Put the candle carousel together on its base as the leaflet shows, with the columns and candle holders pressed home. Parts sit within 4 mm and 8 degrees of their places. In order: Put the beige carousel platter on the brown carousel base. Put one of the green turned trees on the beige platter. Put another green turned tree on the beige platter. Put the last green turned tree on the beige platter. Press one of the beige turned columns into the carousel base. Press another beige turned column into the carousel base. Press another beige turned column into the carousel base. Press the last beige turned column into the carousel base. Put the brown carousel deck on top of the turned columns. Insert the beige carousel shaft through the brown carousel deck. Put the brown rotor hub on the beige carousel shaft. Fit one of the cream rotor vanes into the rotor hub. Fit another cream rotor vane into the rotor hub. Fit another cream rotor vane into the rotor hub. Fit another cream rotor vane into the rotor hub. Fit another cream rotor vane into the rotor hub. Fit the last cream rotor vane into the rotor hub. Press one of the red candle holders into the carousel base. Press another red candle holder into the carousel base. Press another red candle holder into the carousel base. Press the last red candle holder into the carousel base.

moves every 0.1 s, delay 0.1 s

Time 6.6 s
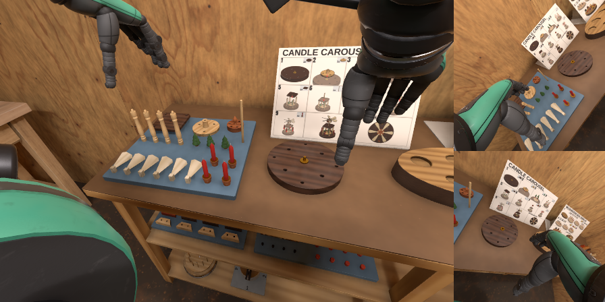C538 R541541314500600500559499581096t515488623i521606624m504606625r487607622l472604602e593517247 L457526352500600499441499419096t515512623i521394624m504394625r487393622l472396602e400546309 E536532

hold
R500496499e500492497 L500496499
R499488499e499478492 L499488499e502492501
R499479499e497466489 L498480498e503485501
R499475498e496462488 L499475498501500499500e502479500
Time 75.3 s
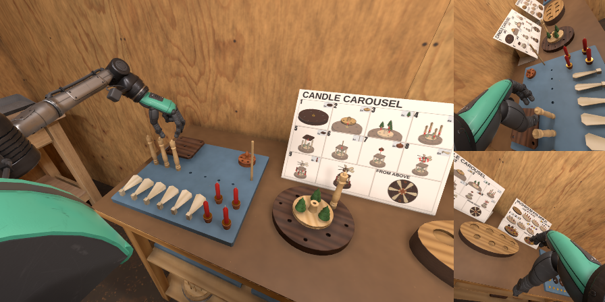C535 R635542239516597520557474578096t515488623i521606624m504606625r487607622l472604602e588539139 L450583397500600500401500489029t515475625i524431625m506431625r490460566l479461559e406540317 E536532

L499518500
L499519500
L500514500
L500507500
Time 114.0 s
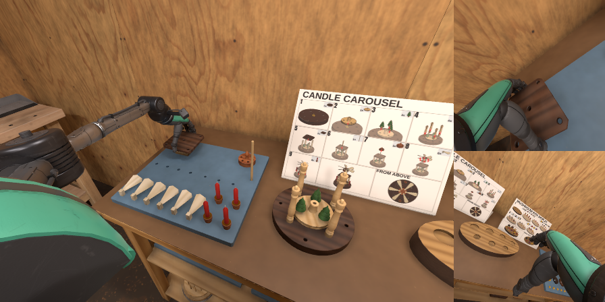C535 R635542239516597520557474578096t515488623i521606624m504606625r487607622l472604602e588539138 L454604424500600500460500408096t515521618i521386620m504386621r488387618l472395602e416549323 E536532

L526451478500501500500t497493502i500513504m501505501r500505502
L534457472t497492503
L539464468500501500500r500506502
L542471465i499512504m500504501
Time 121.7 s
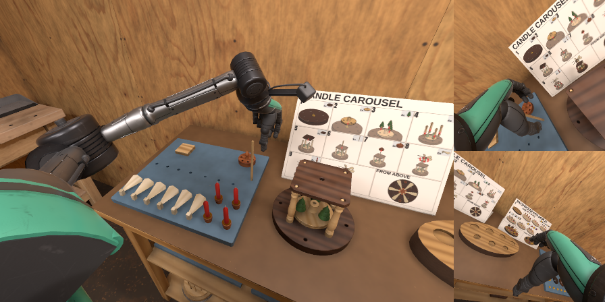C535 R635542239515597521557474578096t515488623i521606624m504606625r487607622l472604602e588539138 L521576373501600500452500412045t515487625i524427626m506428626r490460566l479461560e428548330 E536532

L480506520t500490500i500507500m500506500
L488505512t500489500i500505500m500504500
L495502505t500489500
L499500501t500496499i499504499m500503499r500500499
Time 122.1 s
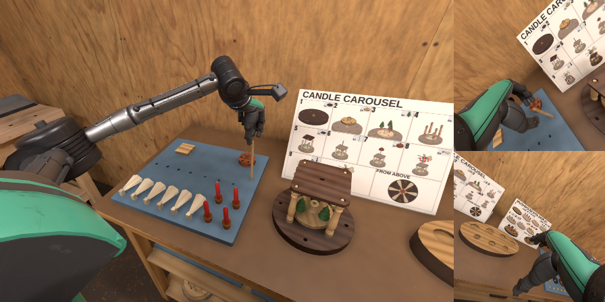C535 R635542238516597520557474578096t515488623i521606624m504606625r487607622l472604602e588539138 L515578379501600500452500412025t515475625i524435626m506435626r490460566l479461560e424548328 E536532

Lt500498500i500501500m500501500r500500499
Lt500498500r501500500
L500505500t500497500i500499500r500500501
L500514500
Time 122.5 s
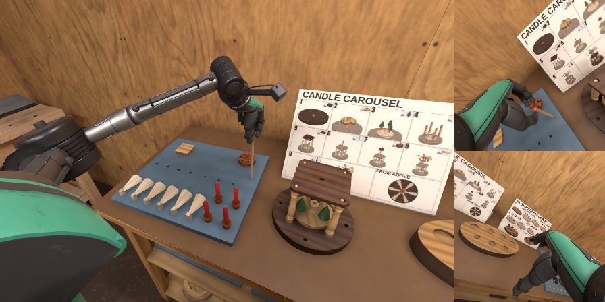C535 R635542239516597520557474578096t515488623i521606624m504606625r487607622l472604602e588539138 L515578379501600500452501412021t515472625i524436626m506436626r491460566l479461560e424548328 E536532

L500519500r499500500
L500517500e498500499
L500512500
L500505500500500500500
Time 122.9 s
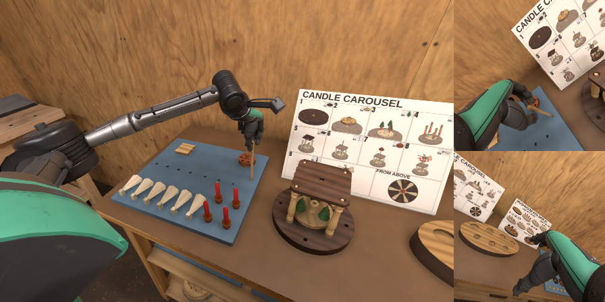C535 R635542238516597520557474578096t515488623i521606624m504606625r487607622l472604602e588539138 L515585379501600500452500412020t515471624i523436625m506436626r490460566l479461560e423548327 E536532

hold
hold
Lt500494500i498503500m498504500
hold
Lt500494500i499503500
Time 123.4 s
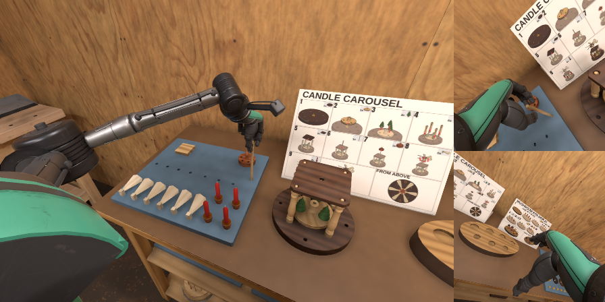C535 R635542239516597520557474578096t515488623i521606624m504606625r487607622l472604602e588539138 L515586379500600500452500412014t515467624i522438625m504439626r490460566l479461560e423549327 E536532

Lt500494500i499503500m499504500
Li500503500m500504500
Li500503500m500504500
Li500503500m500504500
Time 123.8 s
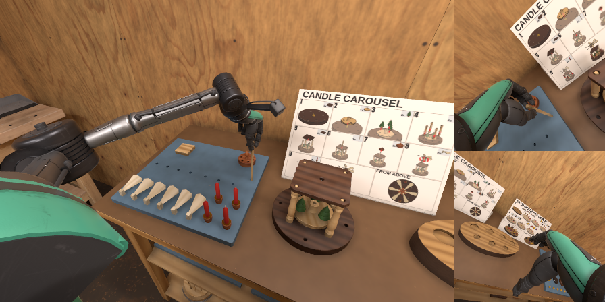C535 R635542239516597520557474578096t515488623i521606624m504606625r487607622l472604602e588539138 L515586379500600500452500412004t515461625i522441625m504443626r490460566l479461560e423549327 E536532

Li500503500
Li499503500
Li500503500
Lt500499500
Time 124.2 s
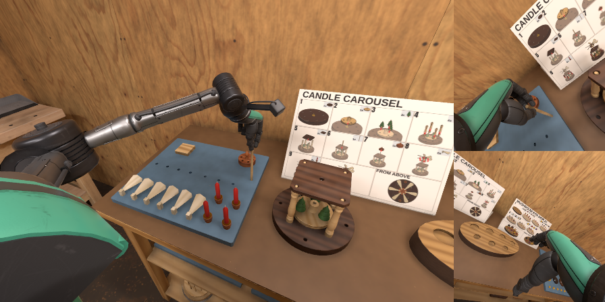C535 R635542239516597520557474578096t515488623i521606624m504606625r487607622l472604602e588539138 L515586379500600500452500412002t515462625i521444626m504446626r490460566l479461560e423549327 E536532

Lt500498499i500504499
Lt500497499i499504499
Li499505498m500500499
Lt500496499i499503499m501500499
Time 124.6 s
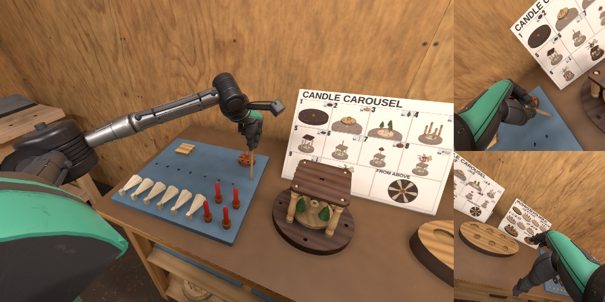C535 R635542239516597520557474578096t515488623i521606624m504606625r487607622l472604602e588539138 L515586379500600500452500412000t515461624i521446625m504446626r490460566l479461560e423549327 E536532

Li499501499m501499499
L500499500t500496499i500498500
hold
hold
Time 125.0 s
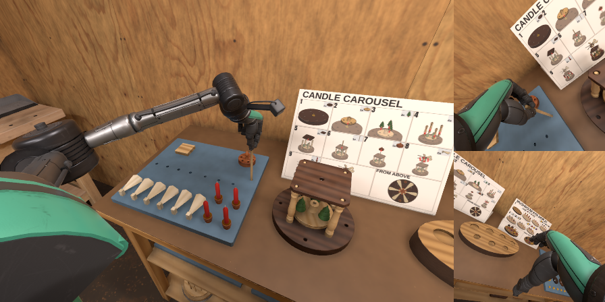C535 R635542239516597520557474578096t515488623i521606624m504606625r487607622l472604602e588539138 L515586379500600500452500412000t515459624i521446625m504443625r490460566l479461560e423549327 E536532

hold
L499489499
L500478499
L502465497
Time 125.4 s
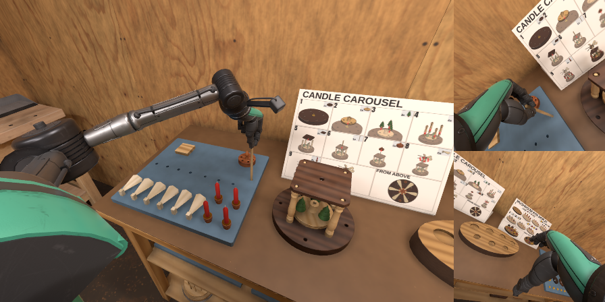C535 R635542238516597520557474578096t515488623i521606624m504606625r487607622l472604602e588539138 L515581379501600500452500412000t515459624i521446625m504443625r490460566l479461560e424548327 E536532

L506456494
L514449487
L522447479
L529450472
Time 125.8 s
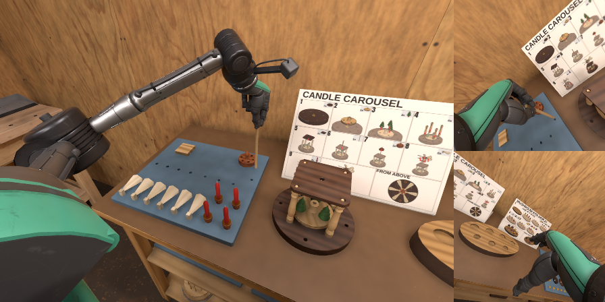C535 R635542239516597520557474578096t515488623i521606624m504606625r487607622l472604602e588539138 L521560374501600500452501412000t515459624i521446625m504443625r490460566l479461560e432544331 E536532

L535455468e540483512
L540465463e542483509
L543474460
L542486460
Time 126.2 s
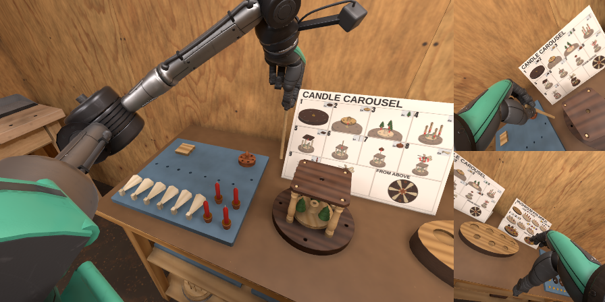C535 R635542239516597520557474578096t515488623i521606624m504606625r487607622l472604602e588539138 L537545358500600501452501412000t515459624i521446625m504443625r490460566l479461560e450537336 E536532

L538497464
L529502472
L520504482499501499500
L510503491
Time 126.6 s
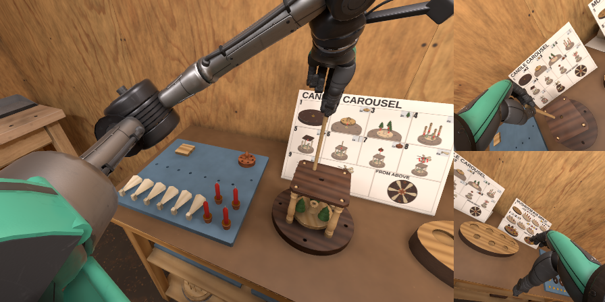C535 R635542239515597520557474578096t515488623i521606624m504606625r487607622l472604602e588539139 L550544346500600500452500413000t515459624i521446625m504443625r490460566l479461560e463537335 E536532

hold
hold
L499500500
hold
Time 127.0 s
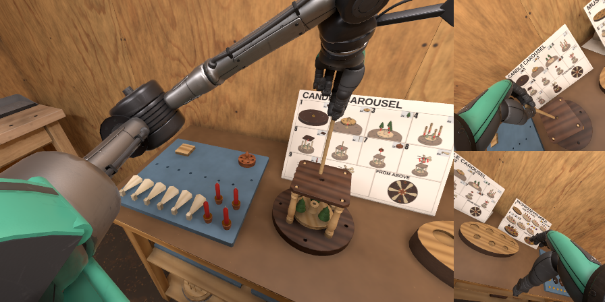C535 R635542239516597520557474578096t515488623i521606624m504606625r487607622l472604602e588539138 L551545345501600500451500413000t515459624i521446625m504443625r490460566l479461560e464537335 E536532

L501502499
L502504498
L503505498
L502504499
L501503499
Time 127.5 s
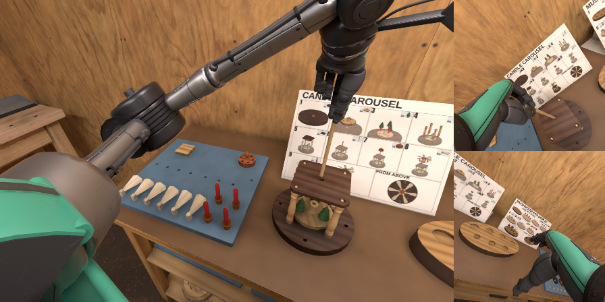C535 R635542239516597520557474578096t515488623i521606624m504606625r487607622l472604602e588539138 L552547344501600500451500413000t515459624i521446625m504443625r490460566l479461560e464538335 E536532

L500503500
L500504500
L500505500
L500505500
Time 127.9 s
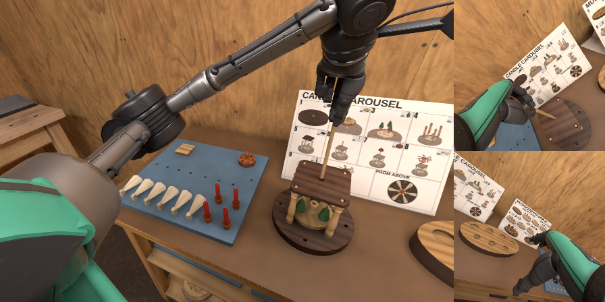C535 R635542239516597520557474578096t515488623i521606624m504606625r487607622l472604602e588539138 L552548344501600500451500413000t515459624i521446625m504443625r490460566l479461560e464539335 E536532

L500505500
L500505500
L500504500
L500502500
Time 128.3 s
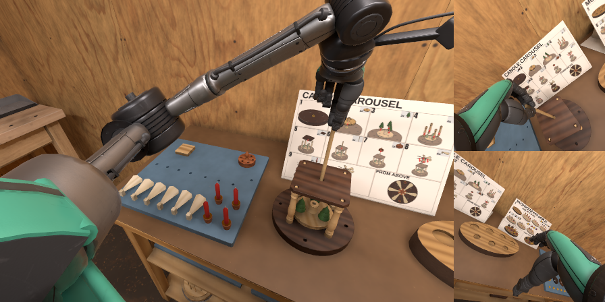C535 R635542239516597520557474578096t515488623i521606624m504606625r487607622l472604602e588539138 L552551344501600500451500413000t515459624i521446625m504443625r490460566l479461560e464540335 E536532

hold
hold
L499509495504500500500e495501501
L499520491507500500500
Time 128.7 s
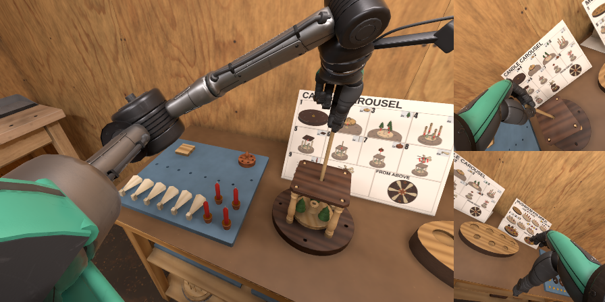C535 R635542239516597520557474578096t515488623i521606624m504606625r487607622l472604602e588540138 L552551344501600500451501413000t515459624i521445625m504443625r490460566l479461560e463540335 E536532

L500527493505500500500
L500530497
L500528500
L500523500
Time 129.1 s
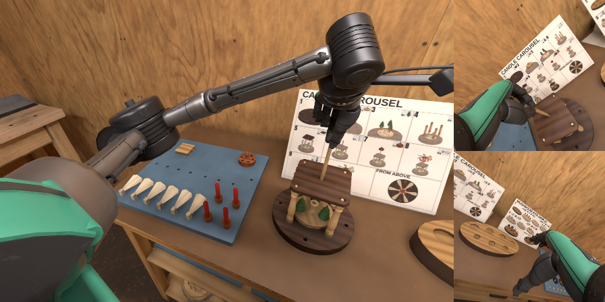C535 R635542238516597521557474578096t515488623i521606624m504606625r487607622l472604602e588539139 L552563342501600506451506413000t515459624i521446625m504443625r490460566l479461560e460545335 E536532

L499513500
hold
hold
hold
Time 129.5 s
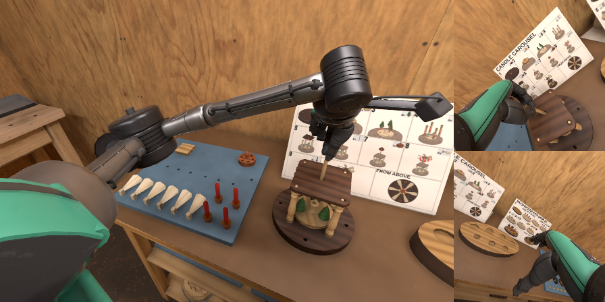C535 R635542239516597520557474578096t515488623i521606624m504606625r487607622l472604602e588539138 L552568342501600506451506413000t515459624i521446625m504443625r490460566l479461560e459547335 E536532

L501501500501500501500
L502502499502500503500
L502503498
L501504499
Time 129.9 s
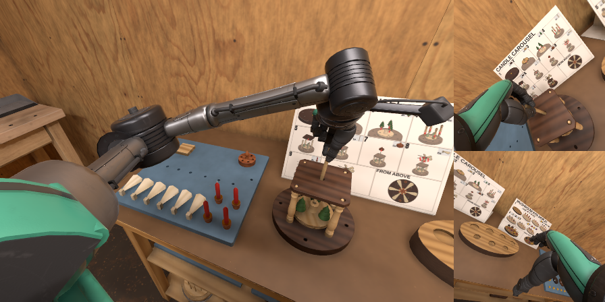C535 R635542238516597520557474578096t515488623i521606624m504606625r487607622l472604602e588539138 L553569341498600508451506413000t515459624i521446625m504443625r490460566l479461560e461547335 E536532

L500506500
L500506500
L500505500
L500505500
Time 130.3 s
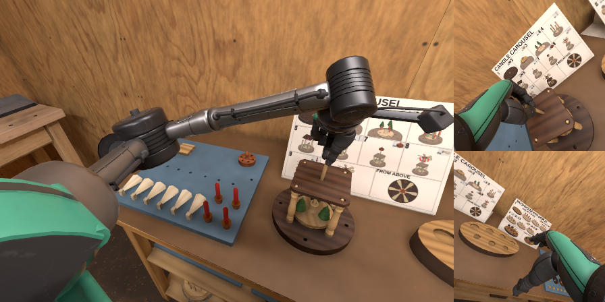C535 R635542238516597520557474578096t515488623i521606624m504606625r487607622l472604602e588539138 L553571341498600508451506413000t515459624i521446625m504443625r490460566l479461560e461548334 E536532

L500505500
L499505500
L499505500
L500504500
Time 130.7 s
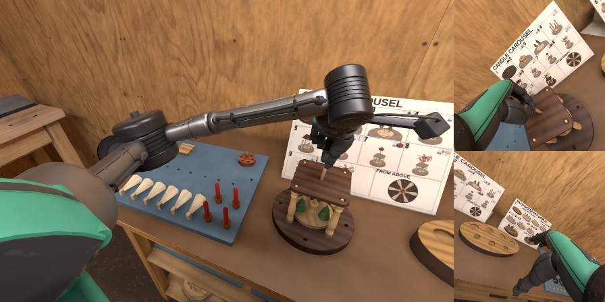C535 R635542238516597520557474578096t515488623i521606624m504606625r487607622l472604602e588539138 L553573341498600508451506413000t515459624i521446625m504443625r490460566l479461560e460549334 E536532

L500503500
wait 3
Lt500501500m500501500
Lt500499500m500501500
Lt500501500i500499500m500499500
Lt500502500i500498500m500498500
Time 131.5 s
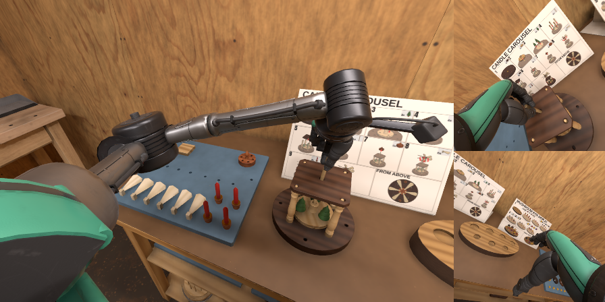C535 R635542238516597520557474578096t515488623i521606624m504606625r487607622l472604602e588539138 L553574341498600508451506413000t515460624i521446625m504443626r490460566l479461560e460549334 E536532

Lt500503500i500497500m500497500
Lt500503500i500496500m500497500
Lt500510500i500491500m500491500
Lt500515500i501486500m501487499
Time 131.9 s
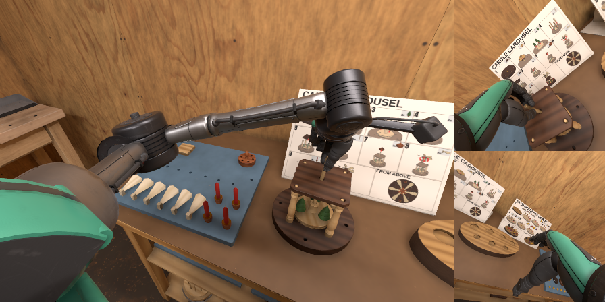C535 R635542238516597520557474578096t515488623i521606624m504606625r487607622l472604602e588539138 L553574341498600508451506413009t515464624i521441625m504438626r490460566l479461560e460549334 E536532

Lt500519501i502482501m501483500
Lt500520500i502481501m501482500
Lt500519500i502481500m501482500
Lt500519500i501482500m501482500
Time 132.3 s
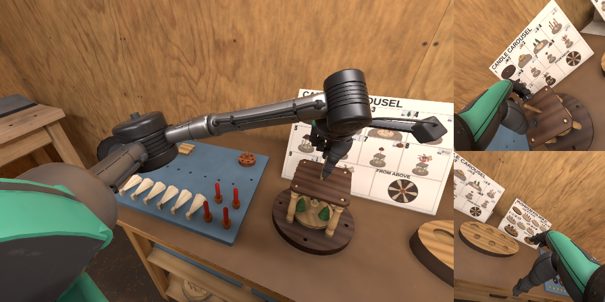C535 R635542238516597520557474578096t515488623i521606624m504606625r487607622l472604602e588539138 L553574341498600508451506413054t515487625i523418626m505417625r490460566l479461560e460549334 E536532

Lt500513500i501488500m501489500
hold
hold
hold
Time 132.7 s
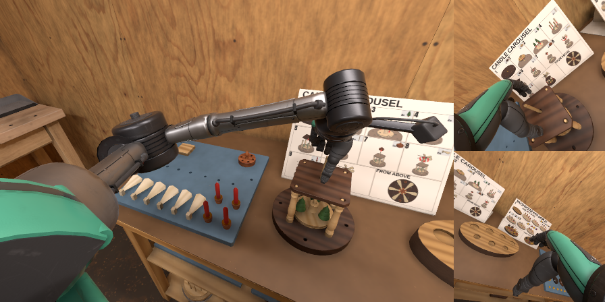C535 R635542238516597520557474578096t515488623i521606624m504606625r487607622l472604602e588539138 L553574341498600508451506413078t515499625i524407626m506406625r490460566l479461560e460549334 E536532

L500499500
L500497500
L500491500e502493501
L500485499e503490501
L498480501
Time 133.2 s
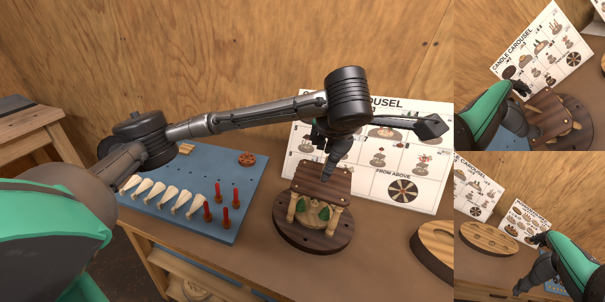C535 R635542238516597520557474578096t515488623i521606624m504606625r487607622l472604602e588539138 L553572341498600508451506413078t515500625i524406626m506406625r490460566l479461560e460547335 E536532

L496478505
L491483513
L484492524
L478503534499500500500
